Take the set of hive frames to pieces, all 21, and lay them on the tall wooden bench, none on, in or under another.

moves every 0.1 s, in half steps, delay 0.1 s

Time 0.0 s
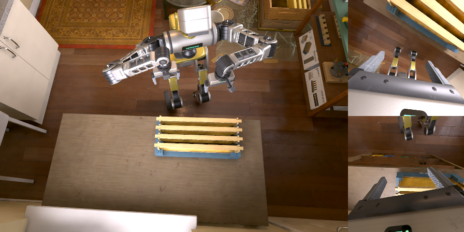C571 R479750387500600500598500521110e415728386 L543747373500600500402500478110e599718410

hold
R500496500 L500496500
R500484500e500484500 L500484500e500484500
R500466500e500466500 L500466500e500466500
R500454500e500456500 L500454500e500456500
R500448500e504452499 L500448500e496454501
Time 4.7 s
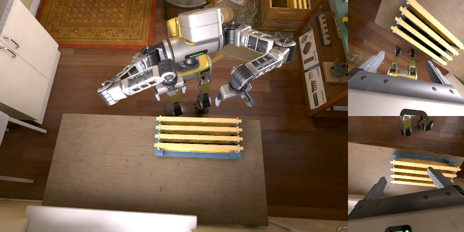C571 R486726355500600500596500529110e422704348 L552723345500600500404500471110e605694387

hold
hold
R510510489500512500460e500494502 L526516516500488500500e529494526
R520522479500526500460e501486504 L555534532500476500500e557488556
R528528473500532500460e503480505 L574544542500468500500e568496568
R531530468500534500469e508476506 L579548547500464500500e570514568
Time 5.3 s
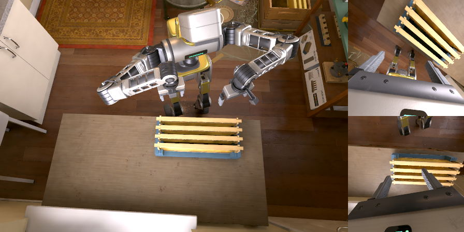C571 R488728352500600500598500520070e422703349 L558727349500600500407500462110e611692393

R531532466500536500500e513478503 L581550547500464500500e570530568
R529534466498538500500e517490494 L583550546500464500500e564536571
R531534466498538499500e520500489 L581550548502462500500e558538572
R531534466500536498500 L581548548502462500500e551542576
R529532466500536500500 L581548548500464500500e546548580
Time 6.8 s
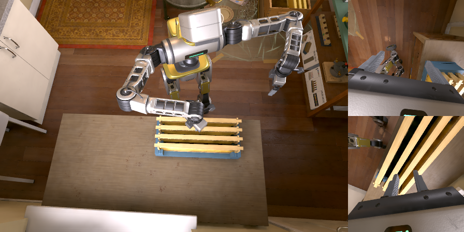C571 R513756324500600500565501424039e443703340 L619764385500600500477500403110e639724452

R529532468500538498500
R528532469498536499500
R527532467498536500500
R529532466500536500500
R531532466500536500500
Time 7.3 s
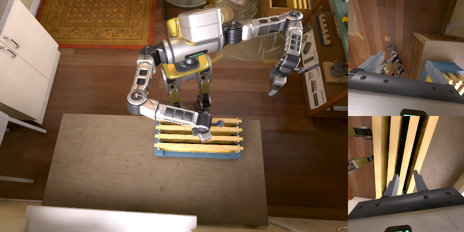C571 R521765315499600500534500406039e453707337 L619764385500600500478500402110e639724452

R531532466500536500500
R529530466498536499500
R526526471498532499500
R519522477500524500500
R511512487500512500500
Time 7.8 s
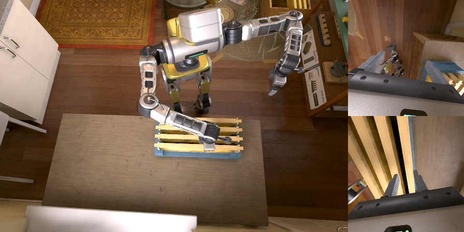C571 R529773306500600500501500400039e464712336 L619764385500600500478500403110e639724452

hold
hold
hold
R500522502
R500542502
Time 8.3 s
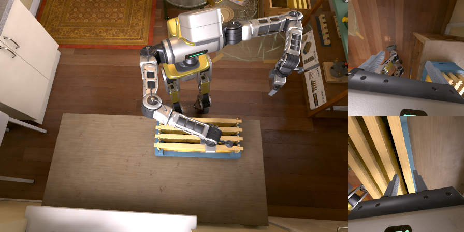C571 R530774305500600500495500400039e466713336 L619764385500600500478500403110e639724452

R500548500
R500542498
R500530500
R500516500
R500506500
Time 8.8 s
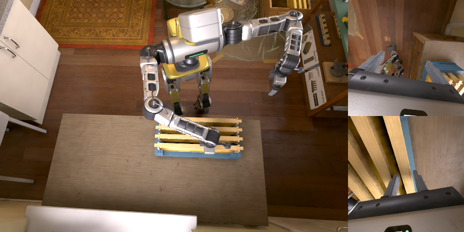C571 R531785305500600500496500400039e466718335 L619764385500600500478500403110e639724452

hold
R500500500500500500461
hold
hold
hold
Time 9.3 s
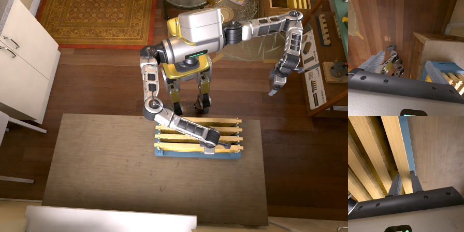C571 R531786305500600500496500400024e466719335 L619764385500600500478500403110e639724452

R500496500
R500480500
R500462500
R500450500
R500448500
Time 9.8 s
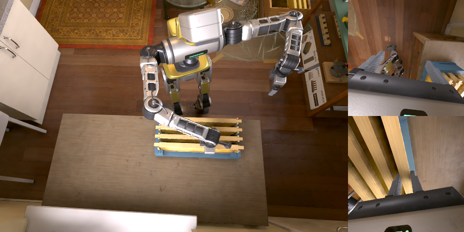C571 R531782305500600500496500400024e466717335 L619764385500600500478500403110e639724452

R502464500
hold
R500500500
hold
hold
hold
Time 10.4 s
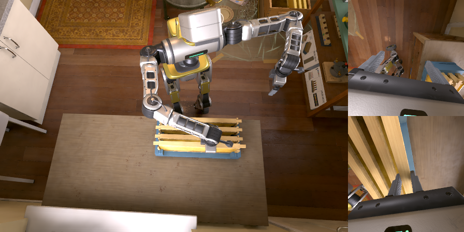C571 R531775305500600500496500400024e466713336 L619764385500600500478500403110e639724452

R476498502500512500500
R451496503500526500500
R435492503500532500500
R431492504500536500500
R431492504500536502500
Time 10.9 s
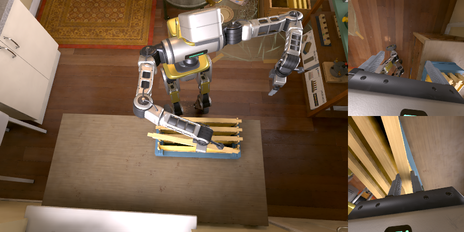C571 R520774305500600500476500403024e457712336 L619764385500600500478500403110e639724452

R429492505500536502500
R427490505500536500500
R426492507502536500500
R428494509502536501500e440488523
R430494508500536502500
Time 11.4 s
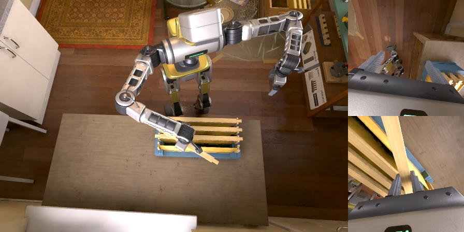C571 R500772307500600500444500417024e438710340 L619764385500600500478500403110e639724452

R432492506500536500500
R429496505500536500500
R430498498500536502500
R432500491502536501500
R434506481502536500500
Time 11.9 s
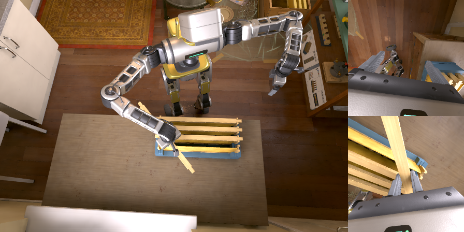C571 R480771307500600500419500442024e422710347 L619764385500600500478500403110e639724452

R433510471500538500500
R435518460500538502500
R437524449500536502500
R440530436498534500500
R442536428498534500500e515512486
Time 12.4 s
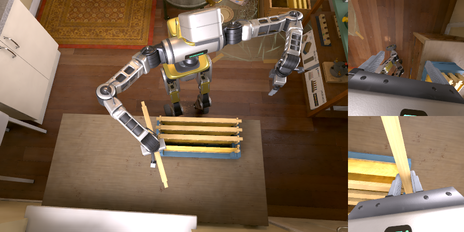C571 R463775297500600501404500474024e415713350 L619764385500600500478500403110e639724452

R446548429500532500500e527512477
R453560433500528500500e531526474
R460576444498524500500e531538474
R467588456498518500500
R477598473498512500500
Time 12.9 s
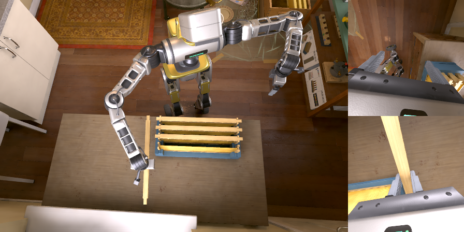C571 R449792279500600501400500501024e422720345 L619764385500600500478500403110e639724452

R488602484498506500500
R496596493
R501584498500500500500
R504566499 L500500500
R504548499
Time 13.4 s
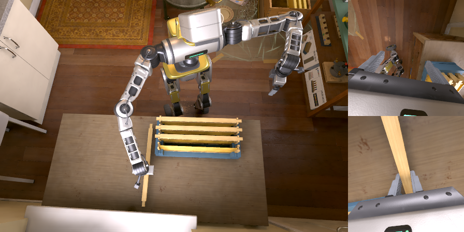C571 R446818276500600501400500506024e429734341 L619764385500600500478500402110e639724452

R501528498
R501514498500500500517
hold
hold
R500500500
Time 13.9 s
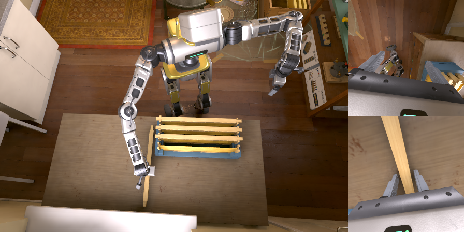C571 R447823276500600500400500506041e432739340 L619764385500600500478500403110e639724452

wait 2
R500470502
R505442503500496500500
R522436505498484499500
R541444509497472497500
R551446508495466495500
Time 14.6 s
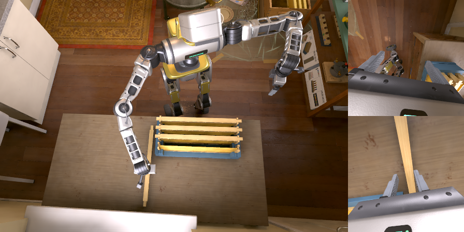C571 R450812277501600499400501497041e429733341 L619764385500600500478500403110e639724452

R556448509495464495503
R554448512497464495500e495468505
R550448513497466495495
R550448513495466495500
R551448515495466497500
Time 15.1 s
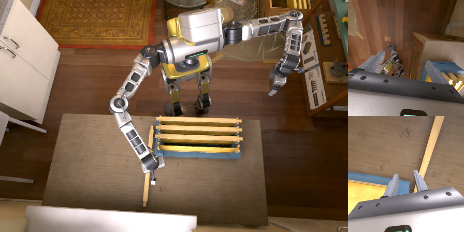C571 R465797280506600496407504464039e426724342 L619764385500600500478500403110e639724452

R551452517497466497500
R552460520497464495500
R551464525497464495500
R550466529495466495500
R550470536495466495500
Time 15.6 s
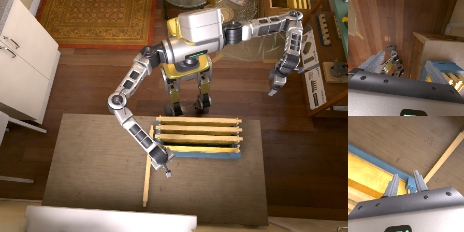C571 R479785285512599494424505435039e426719343 L619764385500600500478500403110e639724452

R549474540495466495500
R548480546497466495500
R549484550497466495500e500486502
R549486550497466495500
R549486550495464497500
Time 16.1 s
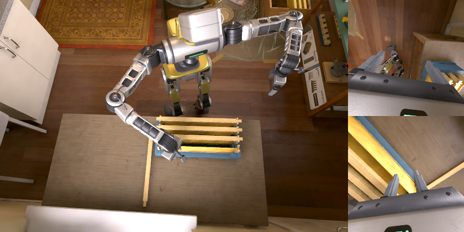C571 R492779298518598495450505414039e425716344 L619764385500600500478500403110e639724452

R549486550495464497500
R549486550497466495500
R549488552497466495500
R549488550497466495500
R541488544497472497500
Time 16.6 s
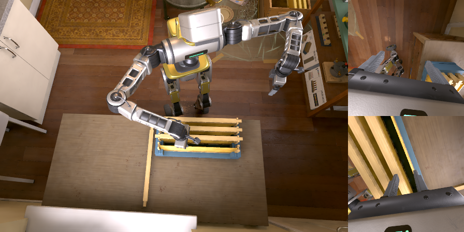C571 R506776312524597497482502402039e427715343 L619764385500600500478500403110e639724452

R531490534497478497500
R517494519498488499500
R505498505500496500500
hold
hold
